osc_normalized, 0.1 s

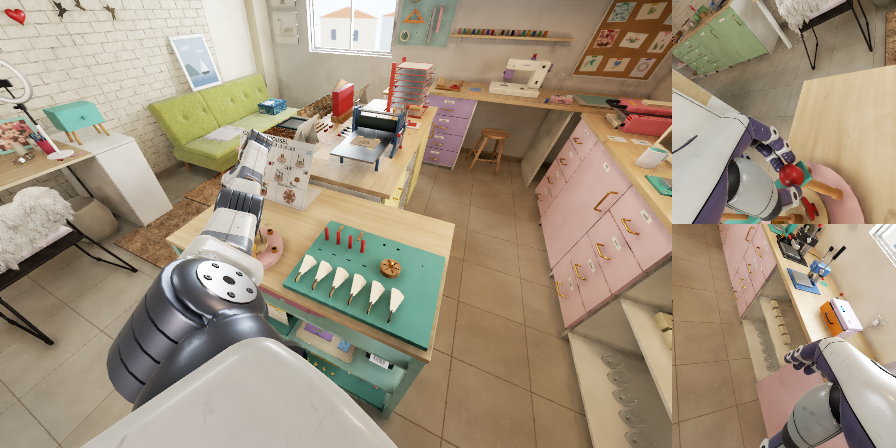R 514 -137 423, 0 0 -100, 96 -29 0, 96, tips 15 -12 123, 21 106 124, 4 106 125, -13 107 122, -28 104 102. L 289 842 202, 0 0 -100, 90 -43 0, 22, tips 15 -29 125, 24 -66 125, 6 -65 126, -10 -40 66, -21 -39 59. Head 51 42. Camera 103 65 720, 47 58 -67, 77 -63 0

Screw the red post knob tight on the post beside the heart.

[0.000, 0.000, 0.000, 0.000, 0.000, 0.000, -1.00, 0.000, 0.000, 0.000, 0.000, 0.000, 0.000, 0.000, 0.000, 0.000, 0.000, 0.000, 0.000, 0.000, 0.000, 0.000, 0.000, 0.000, 0.000, -0.005, 0.005, -0.065, 0.88, 0.000, 0.000, 0.000, 0.000, 0.000, 0.000, 0.000, 0.000, 0.000, 0.000, 0.000, 0.000, 0.000, 0.000, 0.000, 0.000, 0.000]
